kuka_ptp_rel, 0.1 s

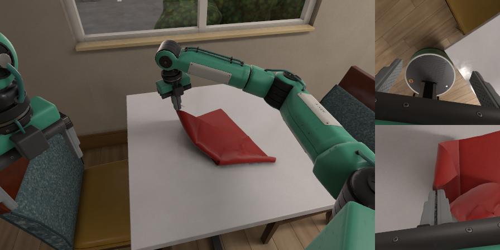R joints 82 56 -69 82 79 -108 53, 637 -466 916, -4 -11 -99, -50 -86 12, 2. L joints 121 17 -95 84 -61 97 -113, 567 17 1112, 0 0 -100, 0 -100 0, 110. Torso joints 507. Camera 242 79 1428, 40 -62 -67, -84 -54 0

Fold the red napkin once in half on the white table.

R: PTP_REL {A1 -1.41, A2 -2.24, A3 -0.45, A4 -0.60, A5 -1.30, A6 1.84, A7 1.62}
R: GRIP(0.0)
L: PTP_REL {A1 -0.10, A2 0.04, A3 -0.06, A4 0.14, A5 -0.08, A6 -0.14, A7 0.05}
SET_torso({t1 1.5})
